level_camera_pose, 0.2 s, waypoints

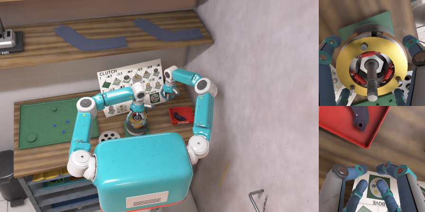R 175 1428 1313, -1 100 0, -99 -1 14, 24, tips 0 -19 123, 19 0 123, 0 19 123, -19 0 123. L -10 1410 1131, 0 100 -2, 59 -1 -80, 120, tips 0 67 124, 67 0 123, 0 -66 124, -67 0 123. Base. Camera 1555, 6 75 65, 100 -9 0
R544857578499600500401499514024t500500500i500500500m500500500r500500500 L498852533500600498559499420120t500500500i500500500m500500500r500500500 B500500500

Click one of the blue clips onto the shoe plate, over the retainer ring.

R544857578499600500401499514025i499500500 L497852533500600498559499420120
